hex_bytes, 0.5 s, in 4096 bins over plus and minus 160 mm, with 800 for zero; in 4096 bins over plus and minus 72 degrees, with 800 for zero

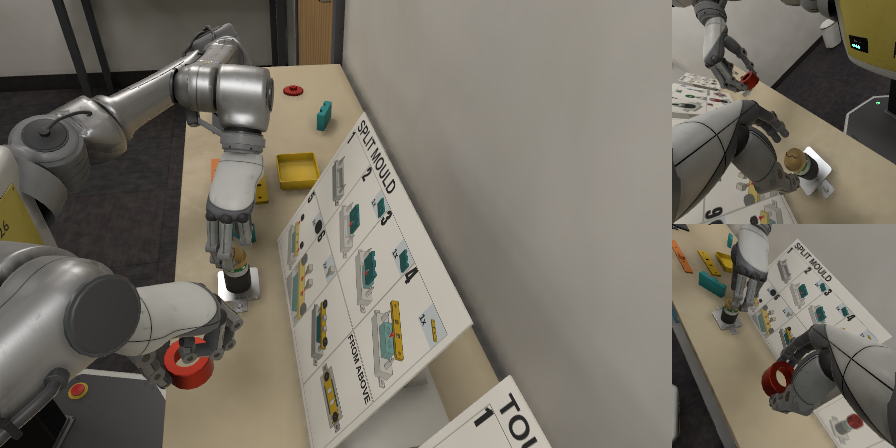R -148 471 297, 0 100 0, 76 0 65, 44, tips 13 18 134, 26 79 135, 7 79 135, -12 47 60. L -146 520 537, -1 100 0, 8 0 100, 61, tips 12 -12 134, 26 -89 135, 7 -90 135, -11 -43 71. Camera 625, 3 66 75, 100 -4 0

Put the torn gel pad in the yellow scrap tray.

800801800800800800B728008008008008008008008008008008008007F97F591D800800800690800800800800800800800800800800800800
